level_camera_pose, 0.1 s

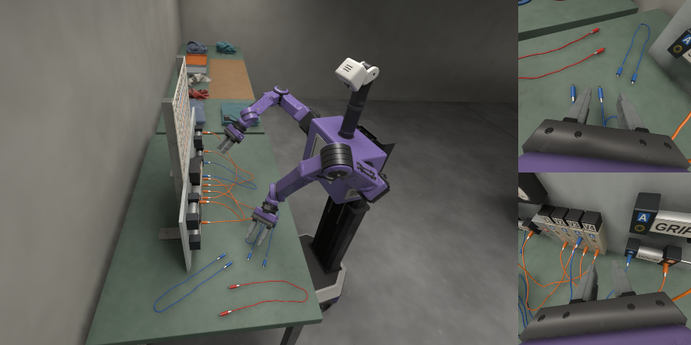R -122 755 1078, -60 70 -40, -56 0 83, 28. L 53 880 647, -39 67 -63, -85 0 53, 46. Base. Camera 954, 5 64 77, 100 -8 0
R469689519440570460444500583028 L513720412461567437415500553046 B500500500

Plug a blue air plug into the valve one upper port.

R473676510459570441418500557028 L514725412463567435413500550046
